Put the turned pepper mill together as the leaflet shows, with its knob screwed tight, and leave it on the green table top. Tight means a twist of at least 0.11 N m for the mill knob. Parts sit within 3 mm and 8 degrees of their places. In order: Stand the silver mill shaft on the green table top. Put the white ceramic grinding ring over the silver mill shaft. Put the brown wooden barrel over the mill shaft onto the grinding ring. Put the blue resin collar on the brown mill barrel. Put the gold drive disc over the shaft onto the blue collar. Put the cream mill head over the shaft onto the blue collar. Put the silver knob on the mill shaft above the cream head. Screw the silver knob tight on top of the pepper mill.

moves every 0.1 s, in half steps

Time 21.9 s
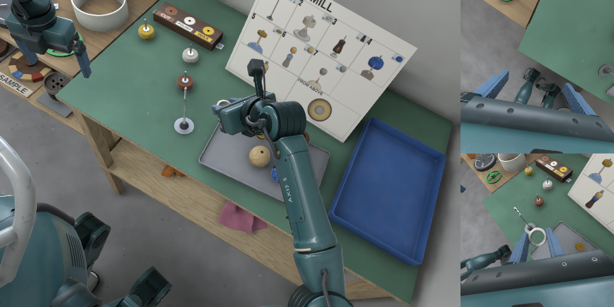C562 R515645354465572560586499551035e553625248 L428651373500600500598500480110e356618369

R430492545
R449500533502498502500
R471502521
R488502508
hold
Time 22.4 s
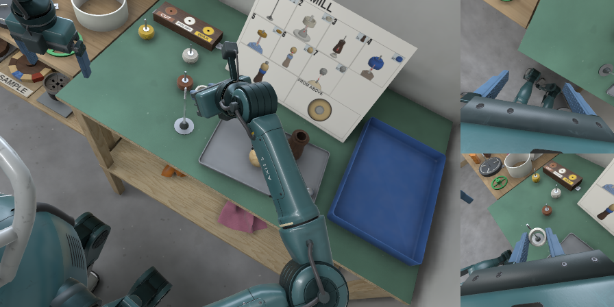C562 R506645360463571560585500552035e550623258 L428651373500600500598500480110e356618369

hold
R500500500
hold
R498500502
R481500513
R465502522
R458504526
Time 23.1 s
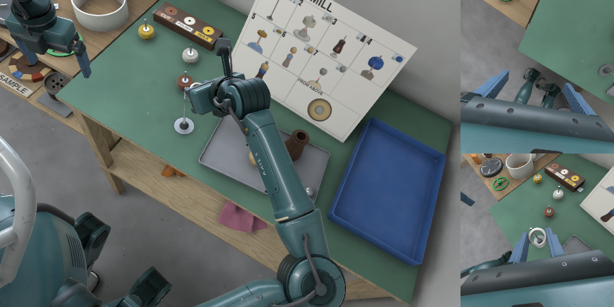C562 R503645362463571560585500552035e549623261 L428651373500600500598500480110e356618369

R463506523
R477526514
R493550505
R500572500
R500584498e507532495
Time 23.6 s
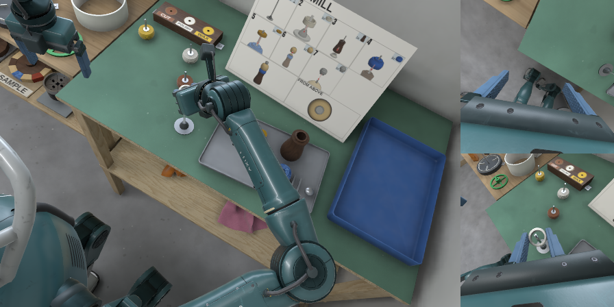C562 R496655366463571560585500552035e548627265 L428651373500600500598500480110e356618369

R500590500
R500590500
R502588498
R500582498
R500564498
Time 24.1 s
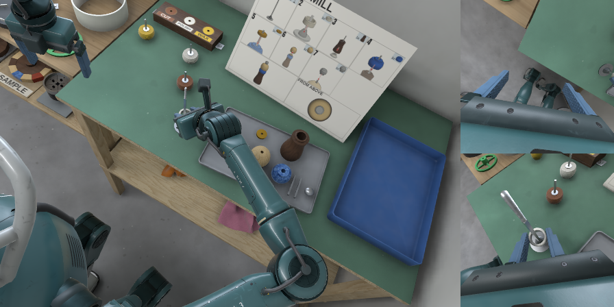C562 R497679366463571561585500552035e549637264 L428651373500600500598500480110e356618369

R500548498
R500532500
R498524500
R500512500
hold
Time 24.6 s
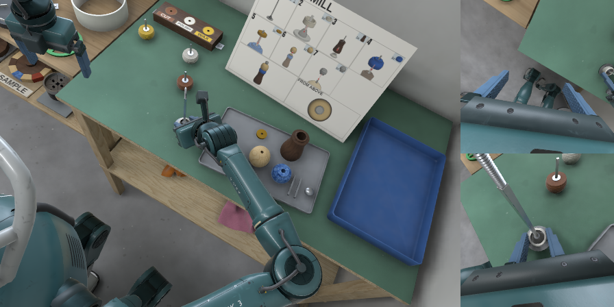C562 R496688365463571561585500552035e549641264 L428651373500600500598500480110e356618369

hold
R500502500500500500514
hold
hold
hold
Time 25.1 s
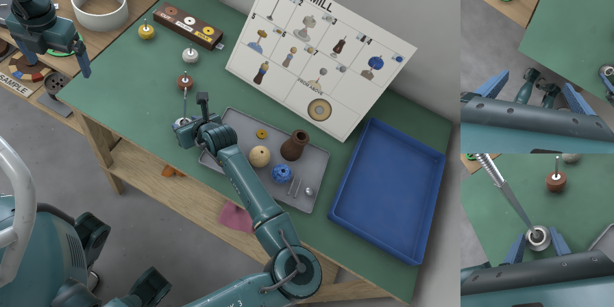C562 R496688365463570561585500552049e549642264 L428651373500600500598500480110e356618369

R505490493
R518474479500502500500
R537458469500506500500
R556450464500508500500e521470447
R571448463500510500515
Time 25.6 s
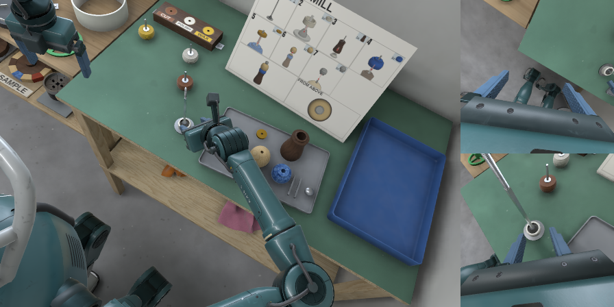C562 R504680359466571562587500549049e552637256 L428651373500600500598500480110e356618369

R579448463500512500500
R583452463498512500500
R584452468500512500500
R585458470500512500500
R589460471500512500500
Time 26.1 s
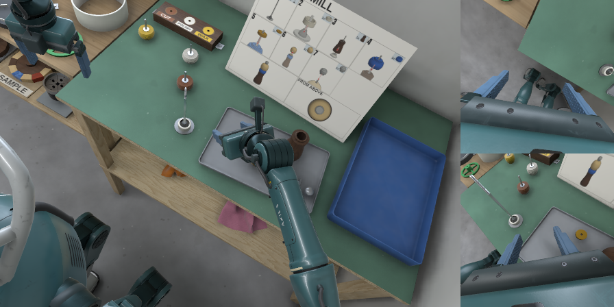C562 R527667350473570566592500538064e555633240 L428651373500600500598500480110e356618369

R591466471500512500500
R593472472500512500500
R595478474500512500500
R596484476498514500500
R595496482498512500500
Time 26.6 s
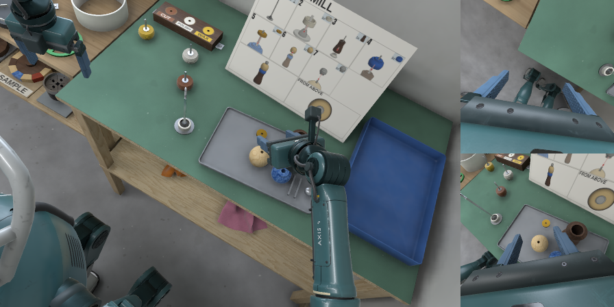C562 R552660343481571568596500527064e556633231 L428651373500600500598500480110e356617369

R598510487500512500500e499498496
R585524494500512500500e500504502
R556528505500510498500
R531528510
R515518507500504500500
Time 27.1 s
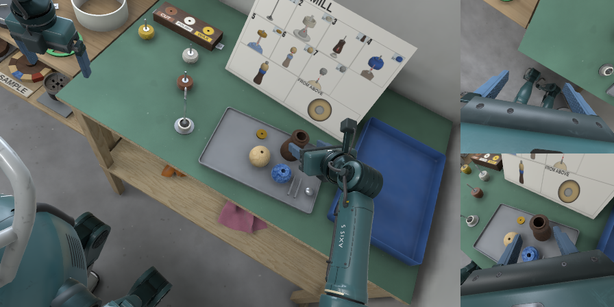C562 R571664342487571569598500519064e556635233 L428651373500600500598500480110e356618369

R505504503
hold
hold
hold
R496520518
R495538534
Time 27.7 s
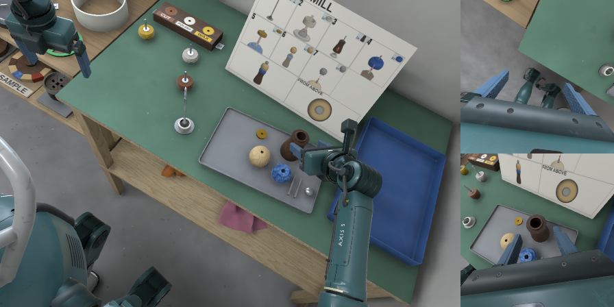C562 R572667344487571570598500518064e556635234 L428651373500600500598500480110e356618369

R495546538
R496536532
R497530526
R496520520
R498512512
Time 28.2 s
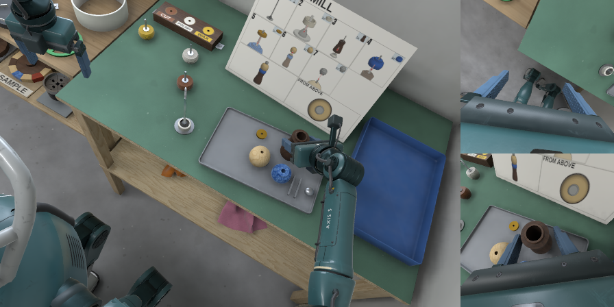C562 R571676352487571570598500518064e555639242 L428651373500600500598500480110e356618369

hold
R500500500
R500498500500500500472
R500500500
hold
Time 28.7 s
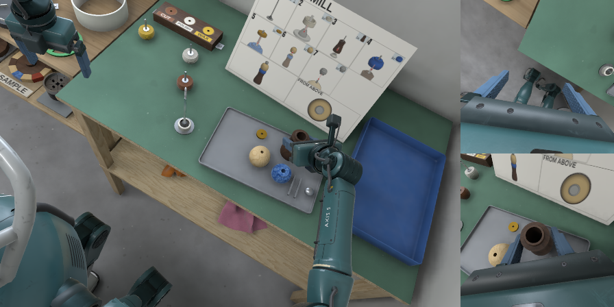C562 R571677352487571570598500518055e555639243 L428651373500600500598500480110e356618369

hold
hold
hold
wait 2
R496474499
R489446502500498498500
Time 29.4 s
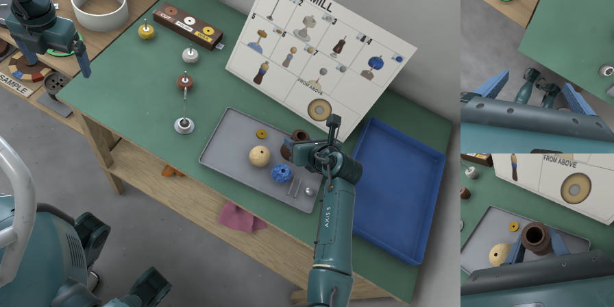C562 R570675352487571569598500518045e555639242 L428651373500600500598500480110e356618369

R468424506500496500500
R447418512500496500500
R432416515500496500500
R426422514500494500500e495458507
R420426513
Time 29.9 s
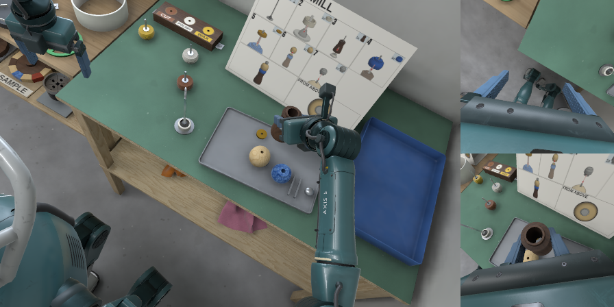C562 R558656355485571569598500521045e554629244 L428651373500600500598500480110e356618369

R416430510500496500500
R413434507500494500500
R411440505500494500500
R404450503500494502500
R404462503
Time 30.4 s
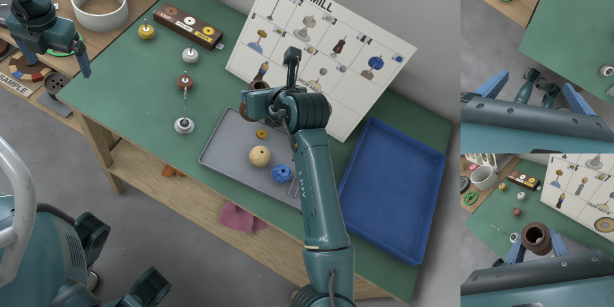C562 R532637357482571568597500526045e552619248 L428651373500600500598500480110e356618369

R418476504500496500500
R440490502
R463496503
R485498501502498500500
hold
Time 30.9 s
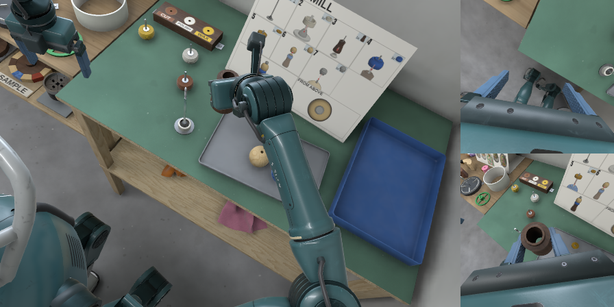C562 R517634358481571568596499528045e550616251 L428651373500600500598500480110e356618369

R500500500
hold
hold
R475500511e491486513
R451500523
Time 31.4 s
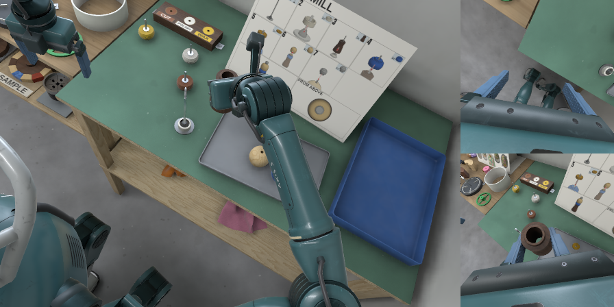C562 R515634359480570568596500528045e550615252 L428651373500600500598500480110e356618369

R430502533
R422502535
R431500531
R446504524
R471530513
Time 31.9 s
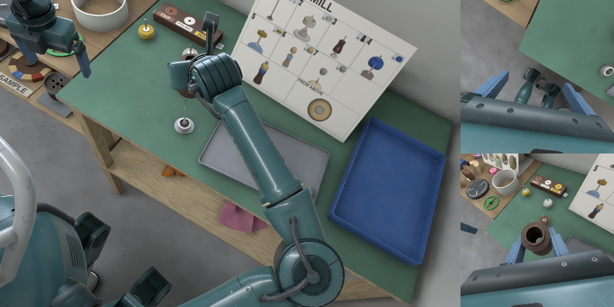C562 R497634367480571568596500528045e543610264 L428651373500600500598500480110e356618369

R491560504
R500584500
R502598498e513534498
R500602498
R500600498
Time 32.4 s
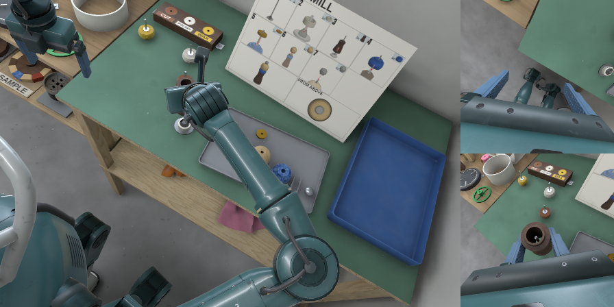C562 R496654367480570568596500528045e546619265 L428651373500600500598500480110e356618369

R500584498
R500560500
R500534500
R500514500
R500504500
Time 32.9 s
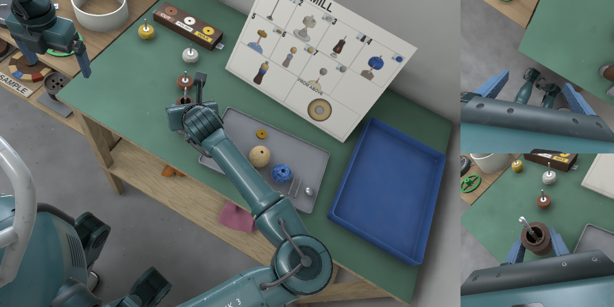C562 R496672367480570568596500528045e547626266 L428651373500600500598500480110e356618369

hold
hold
R500504500
R500508498
R500514498
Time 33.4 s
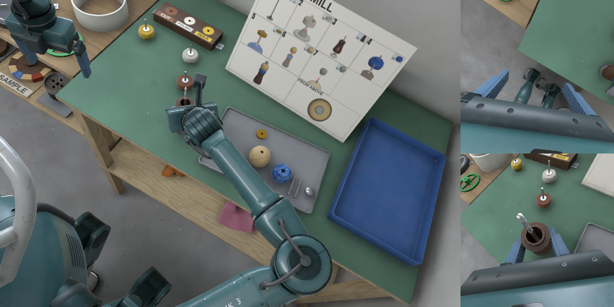C562 R496673367480570568596500528045e547626266 L428651373500600500598500480110e356618369

R500518500
R500520500
R500520500
hold
R500504500
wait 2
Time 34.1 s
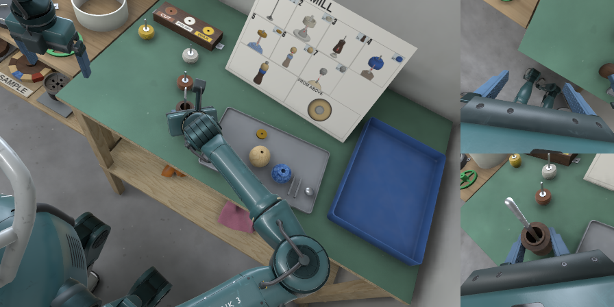C562 R496677367480570568596500528045e547629266 L428651373500600500598500480110e356618369

R500504500498500500517
Re497492504
hold
hold
R502490490
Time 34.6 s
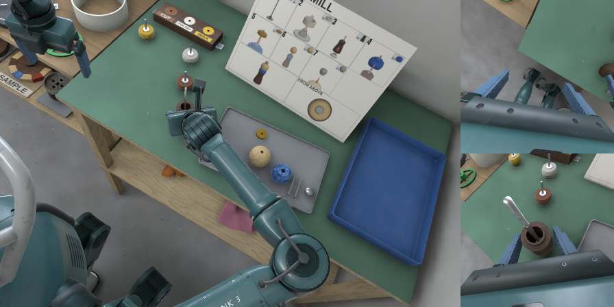C562 R496677367480571568596500528062e547628267 L428651373500600500598500480110e356618369

R507474473
R519460455500498500507
R532454441498496500500
R548456434496496499500
R562470433496496499500
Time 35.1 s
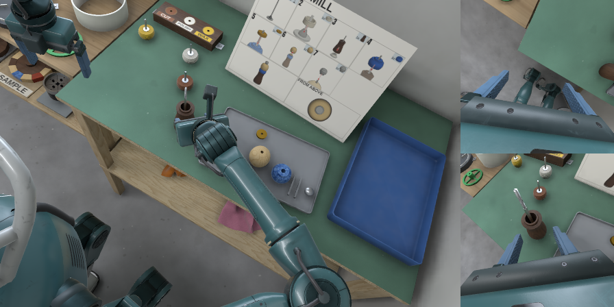C562 R502668356479571567595500530062e552624252 L428651373500600500598500480110e356618369

R576482438496494499500
R583492443496494499500e512508419
R588500448496496499500
R589504450498496498500
R591508455498494500500
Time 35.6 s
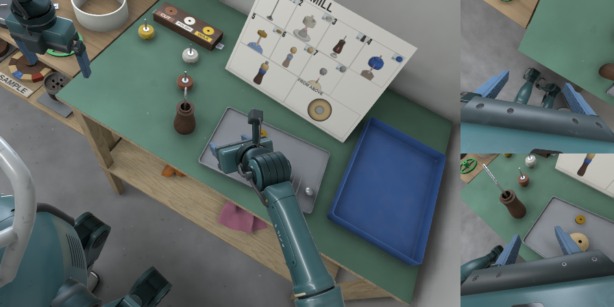C562 R526665339477573564594499534069e555628230 L428651373501600500598500480110e356618369

R594512458496494499500
R593518461496496499500
R593522463496496497500
R593524463496496497500
R592526467496496499500e498508487
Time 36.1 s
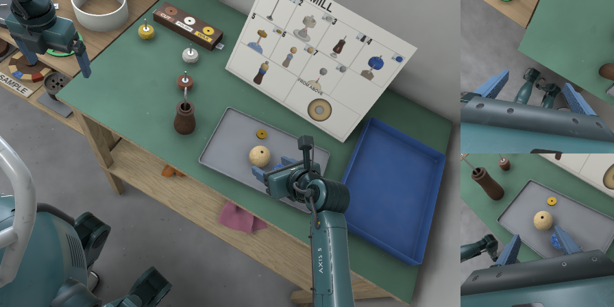C562 R549669329475575561592500538069e555633220 L428651373501600500598500480110e356618369

R580528475498496500500e500508498
R560526483498496498500e501508504
R538522491e501504506
R519512498
R506504501
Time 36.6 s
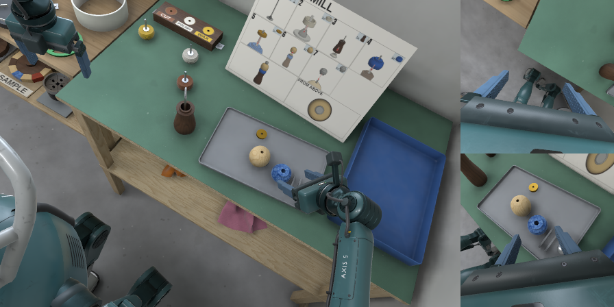C562 R566676324474576559591500541069e555635221 L428651373500600500598500480110e356618369

R502500500
hold
hold
hold
R491520515
R484542529
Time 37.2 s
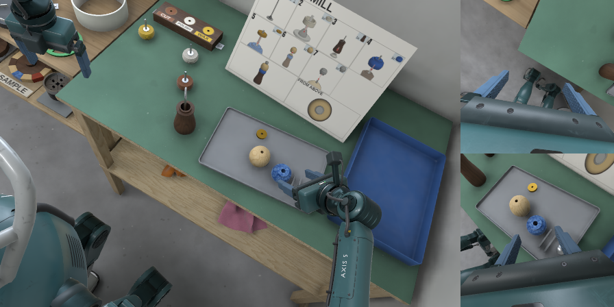C562 R565678325474576559591500541069e555635222 L428651373500600500598500480110e356618369

R483548533
R486542530
R489532524500500500500
R493522517
R496512507
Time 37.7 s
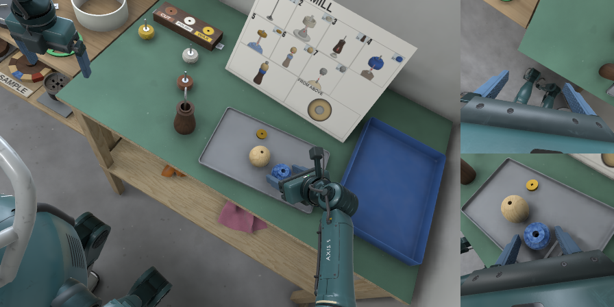C562 R562687332474577559591500541069e556638229 L428651373500600500598500480110e356618369

hold
hold
R500498500500500500475
hold
R500500500
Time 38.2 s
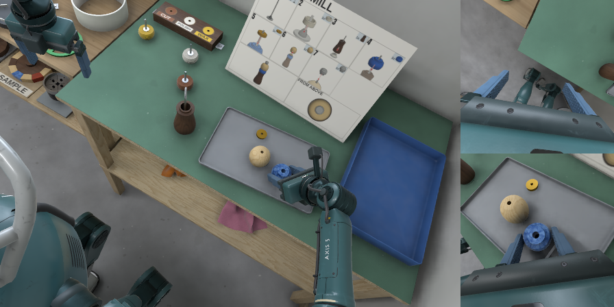C562 R562688333474577559591500541052e556638229 L428651373500600500598500480110e356618369

hold
hold
hold
hold
R500500500500500500504
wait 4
R500474502
R498444502500498500500
R491416504500496500500
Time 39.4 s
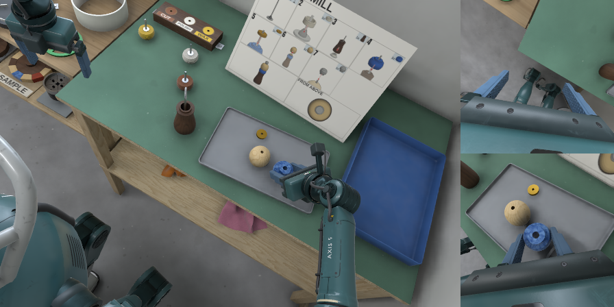C562 R562682333473577559591500542052e556637229 L428651373500600500598500480110e356618369

R482404511500496500500
R466406520500496500500
R449414529500496500500e497458526
R435430538500494500500
R424442542500494500500
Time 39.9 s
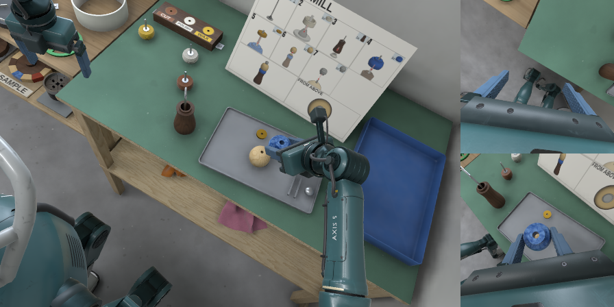C562 R551659339471577557589500545052e555627234 L428651373500600500598500480110e356618369

R416454544500496500500
R414462544500496500500
R409470545502494500500
R409474545
R406474542500496500500
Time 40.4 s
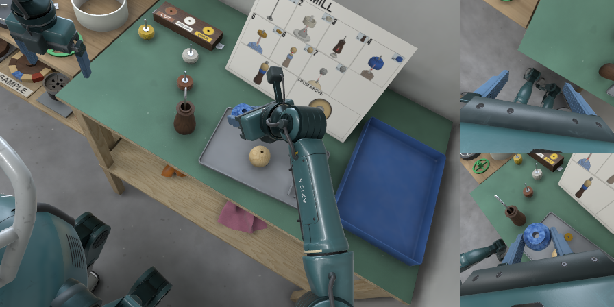C562 R527649351469576556587500549052e552621247 L428651373500600500598500480110e356618369

R409476539500494500500e480470551
R424482532e480470541
R445490522e484480531
R467494514e492496521
R485498505500498500500e496498509
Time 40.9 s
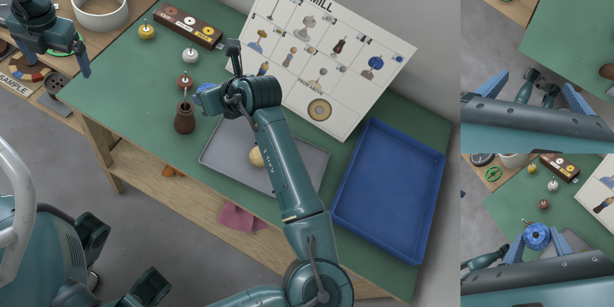C562 R508645359467577555586499552052e548615257 L428651373500600500598500480110e356618369

R496500501
hold
hold
hold
R477500512
R456500526
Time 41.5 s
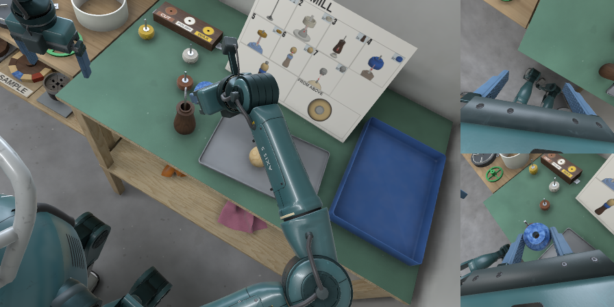C562 R506645360467577555585500552052e547614259 L428651373500600500598500480110e356618369

R449500531
R454500526
R473502515
R488508508
R498520502
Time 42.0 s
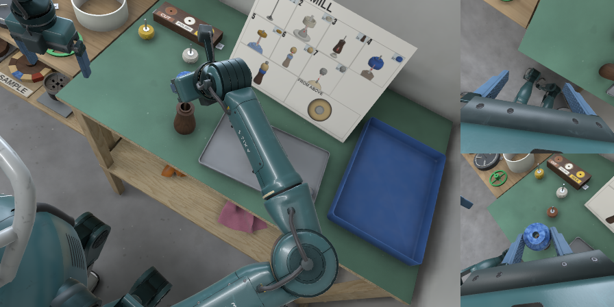C562 R497646366467577555585500552052e543613266 L428651373500600500598500480110e356618369

R500534500
R500552500
R500566502
R500562502
R500550500
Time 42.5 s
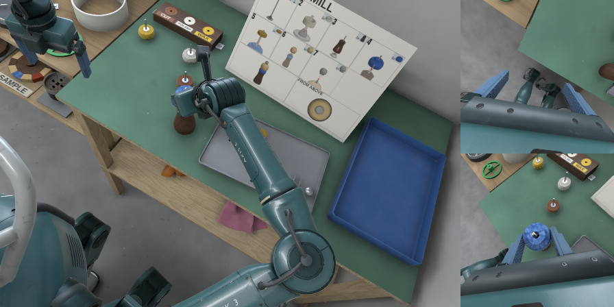C562 R496660366467577555585500552052e545619267 L428651373500600500598500480110e356618369

R500530498
R500512498
R500504500
hold
hold
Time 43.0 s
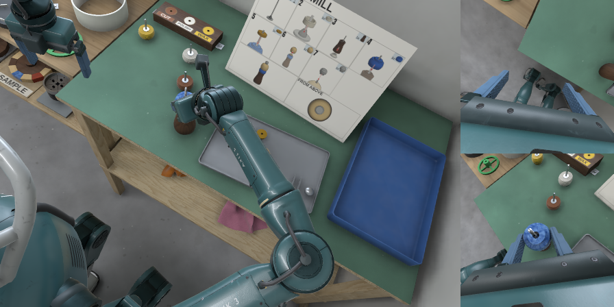C562 R496664366467577555585500552052e545621267 L428651373500600500598500480110e356618369

hold
R498500500
R498502498
R498506498
R500510498
R500512500
R502512500
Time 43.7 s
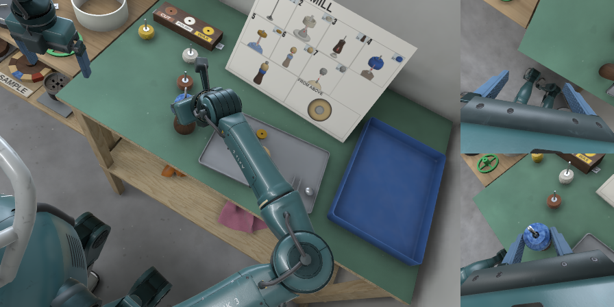C562 R496666365467577555585500552052e546622267 L428651373500600500598500480110e356618369

hold
hold
R500502500500500500514
hold
hold
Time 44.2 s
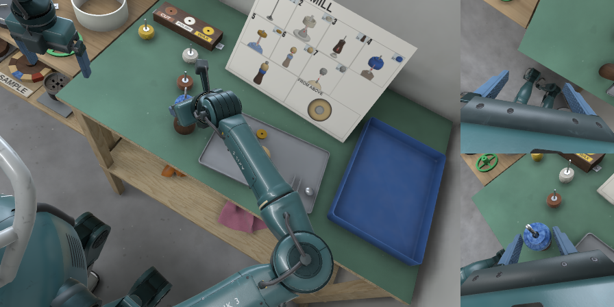C562 R496667365467577555585500552066e546622267 L428651373500600500598500480110e356618369

hold
R500496498
R511478486498504500500e503480484
R526462473496508499480
R558464465494516499500
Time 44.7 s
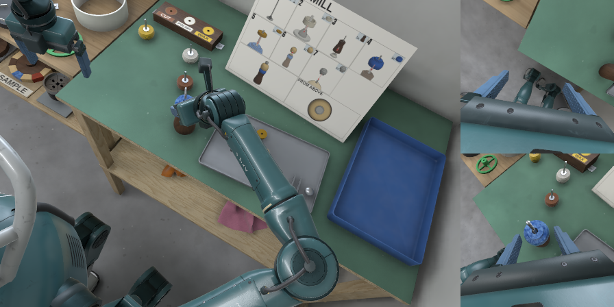C562 R499663362469577555587500550065e547619263 L428651373500600500598500480110e356618369

R586478466490522498500
R605498474489526496500
R609518483489526496500
R610530489488526498500
R610536491488526498500e505504487
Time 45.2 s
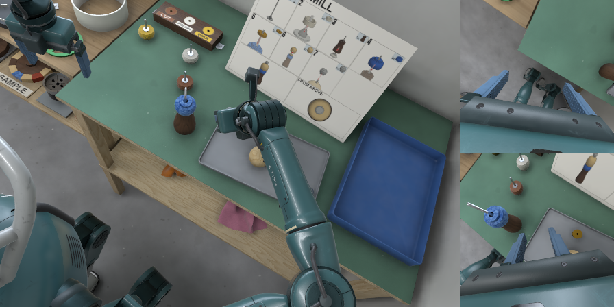C562 R526664356483583553596502528046e550619254 L428651373500600500598500480110e356618369

R607542495489526496500
R598540499491524494500
R579540501491520496500
R558534503493516496500
R532522502496510497500
